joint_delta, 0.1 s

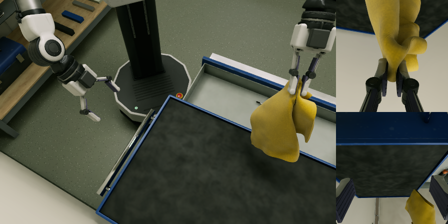R joints 142 8 95 41 -33 -87, 660 -210 1117, 38 42 -83, -74 67 0, 96. L joints 124 5 34 26 -54 -44, 846 233 1262, 60 -35 -72, 50 87 0, 10. Torso joints 700. Camera 1087 -117 1766, -47 9 -88, 28 96 -5

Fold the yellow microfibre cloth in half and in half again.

L495505494500498495496
